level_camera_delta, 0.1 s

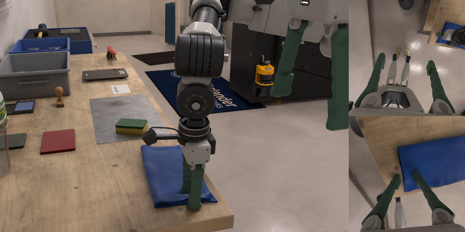R 36 472 686, -2 100 10, -21 -10 97, 38. L 190 176 481, 0 100 0, -27 0 96, 124. Camera 490, 0 37 93, 100 1 0

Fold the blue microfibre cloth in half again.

R498503511500500500481 L499499500
